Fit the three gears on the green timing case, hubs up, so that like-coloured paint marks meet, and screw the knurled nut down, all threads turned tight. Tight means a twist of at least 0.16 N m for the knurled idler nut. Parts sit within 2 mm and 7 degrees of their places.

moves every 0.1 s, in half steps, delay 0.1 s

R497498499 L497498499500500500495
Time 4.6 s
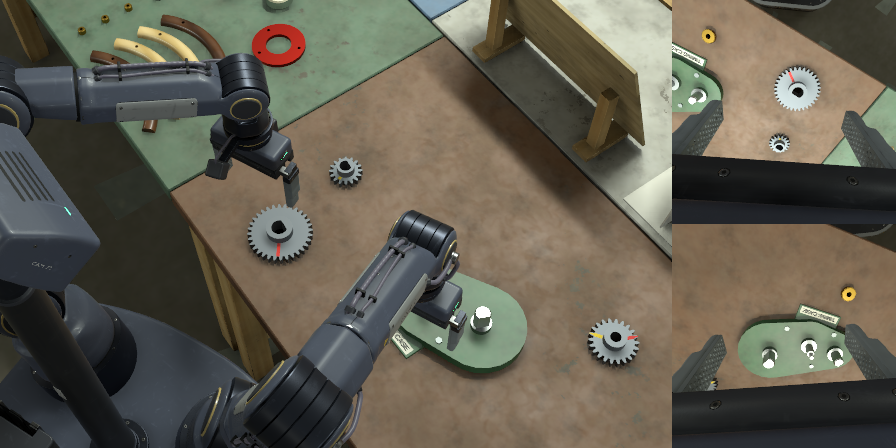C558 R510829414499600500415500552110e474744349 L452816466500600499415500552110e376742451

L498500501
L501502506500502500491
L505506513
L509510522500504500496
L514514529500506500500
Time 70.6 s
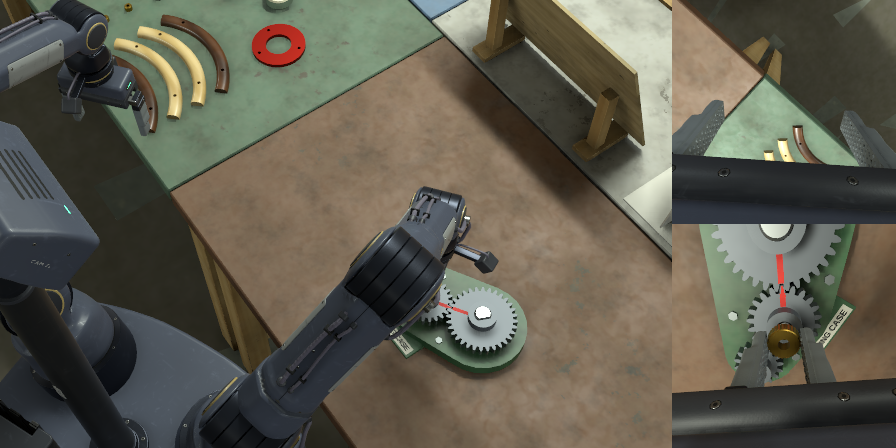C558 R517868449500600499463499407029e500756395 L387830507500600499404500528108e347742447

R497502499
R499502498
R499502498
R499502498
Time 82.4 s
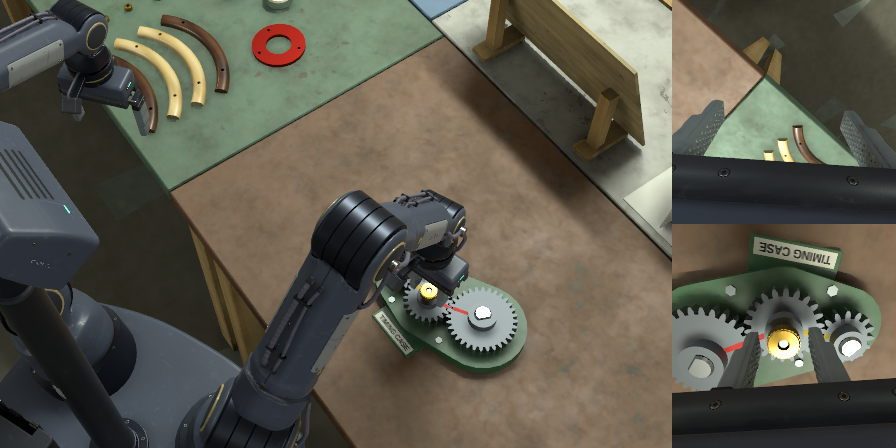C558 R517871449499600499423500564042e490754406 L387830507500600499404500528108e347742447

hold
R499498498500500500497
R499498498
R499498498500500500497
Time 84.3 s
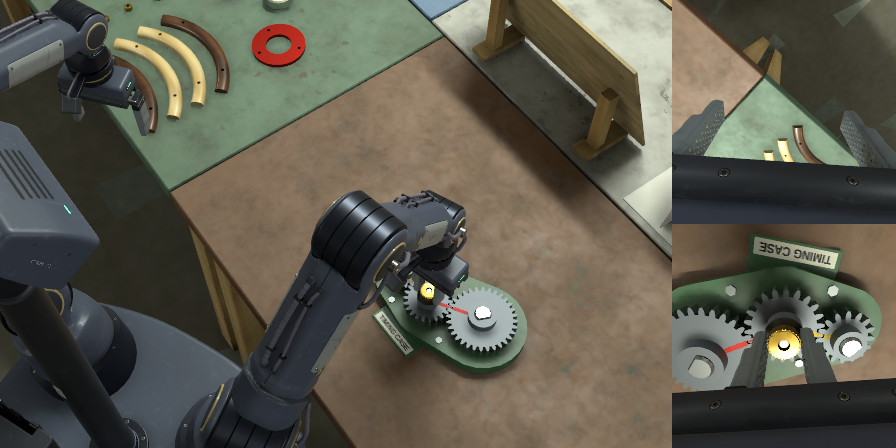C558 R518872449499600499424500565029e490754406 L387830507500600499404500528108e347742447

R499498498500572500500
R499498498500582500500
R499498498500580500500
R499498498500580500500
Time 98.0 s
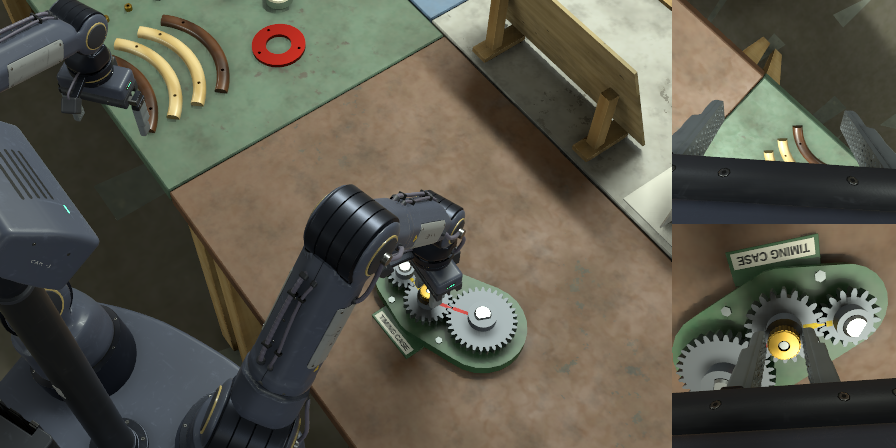C558 R517872449499600499451500587033e488754408 L387830507500600499404500528108e347742447

hold
R499498498502500499497
hold
R499498498500500500497
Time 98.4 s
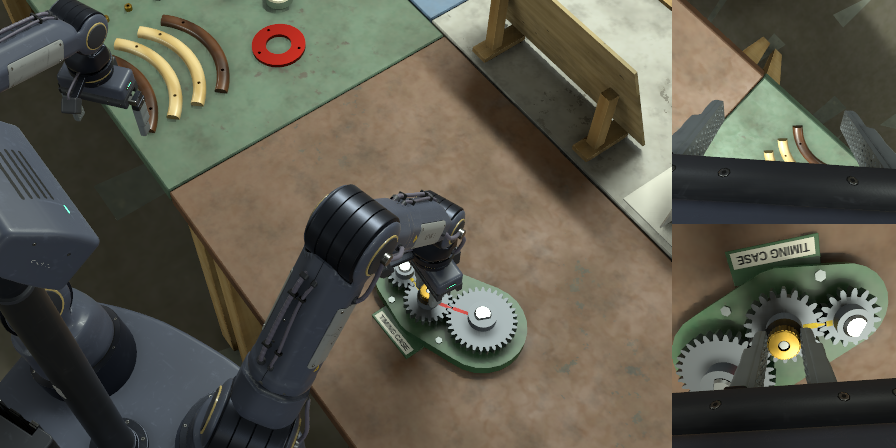C558 R517872449499600500451500587029e488754408 L387830507500600499404500528108e347742447

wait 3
R499498498500500500497
hold
hold
R499498498500518500500
R499498498500550500500
R499498498500576500500
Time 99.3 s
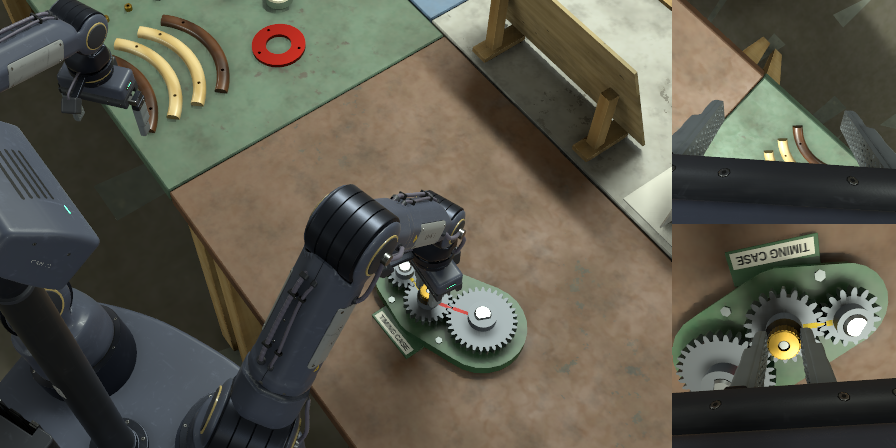C558 R517872449499600499454500589029e488754408 L387830507500600499404500528108e347742447

R499498498500584500500
R499498498500582500500
R499498498500582500500
R499498498500582500500
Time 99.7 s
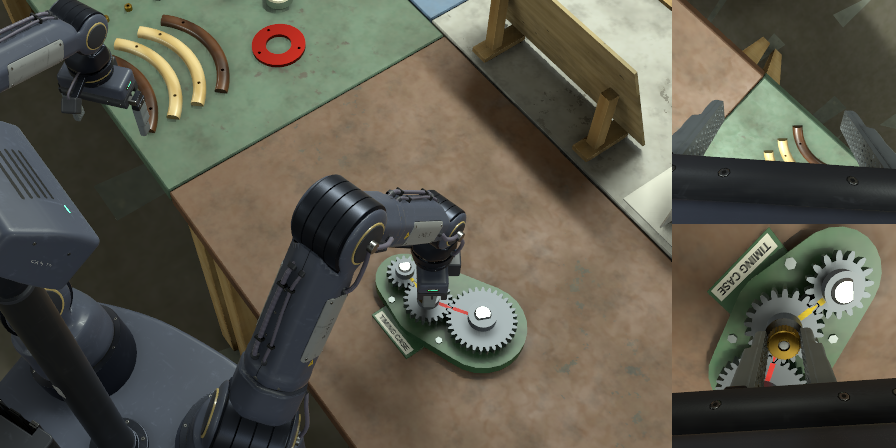C558 R517872449499600500509500600029e483754412 L387830507500600499404500528108e347742447

R499498498500582500500
R499498498500582500500
R499498498499582498500
R499498498499582498500
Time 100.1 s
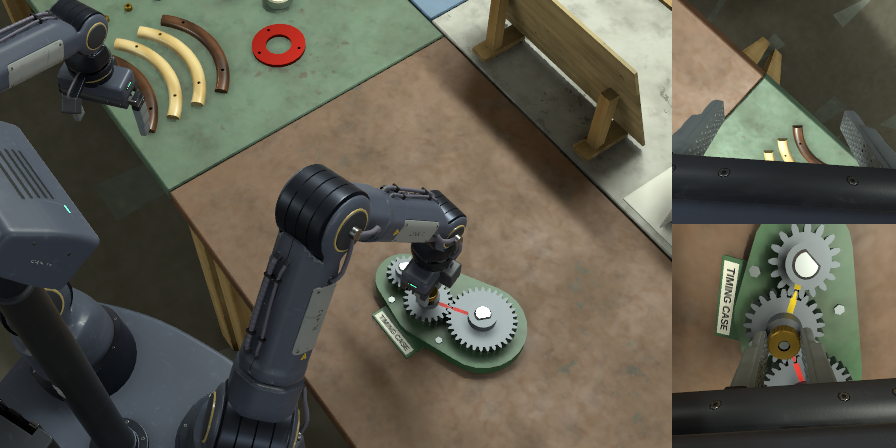C558 R517872449499600501563500577029e478754416 L387830507500600499404500528108e347742447

R499498498500584500500
R499498498500586500500
R499498498500584500500
R501498497500584500500
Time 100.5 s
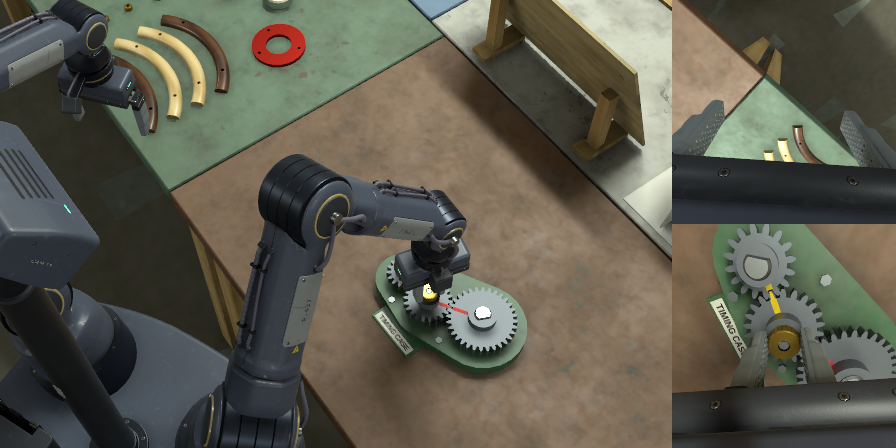C558 R517872449500600501596500529029e473755421 L387830507500600499404500528108e347742447

R501498497500582500500
R501498497499584498500
R499498498499584498500
R499498498500582500500
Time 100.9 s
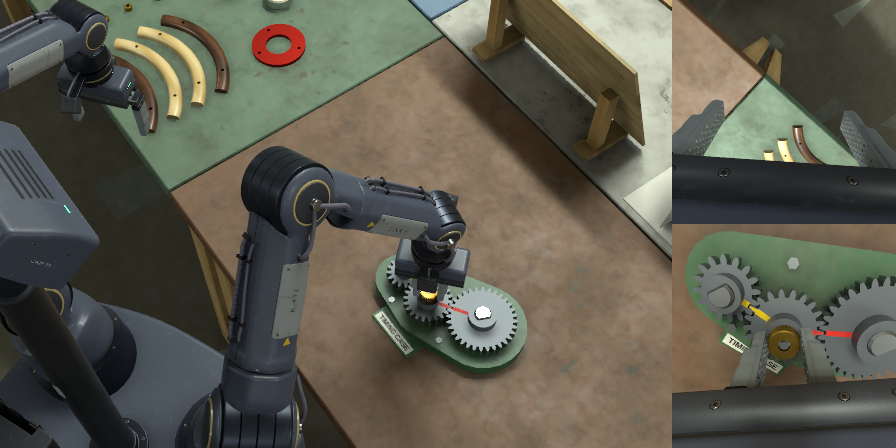C558 R517872449500600501595500469029e467758427 L387830507500600499404500528108e347742447

R499498498500582500500
R499498498500584500500
R499498498500564500500
R499498498500534500500
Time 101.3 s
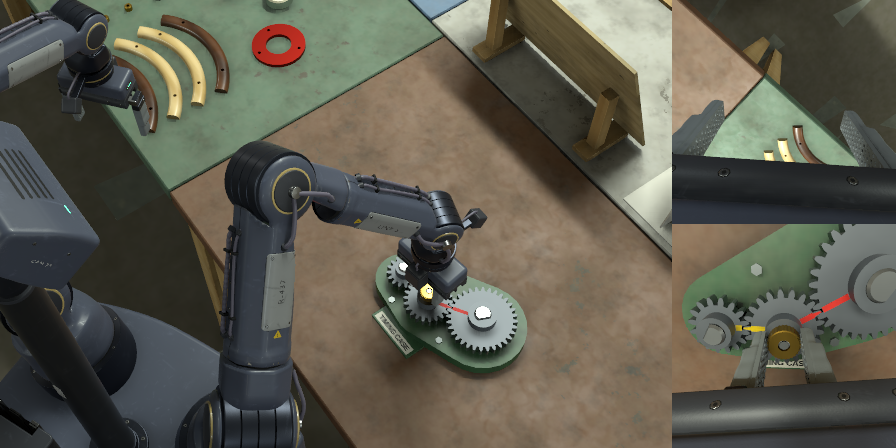C558 R517872449500600500561500421029e461762432 L387830507500600499404500528108e347742447

hold
hold
R499498498500500500516
hold
hold
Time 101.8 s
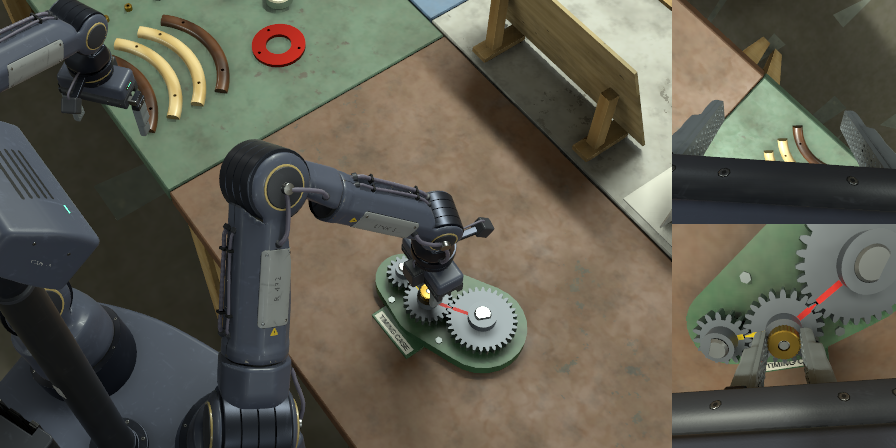C558 R517872449501600500549500413029e460763433 L387830507500600499404500528108e347742447

hold
hold
hold
hold
R501500497500474500500
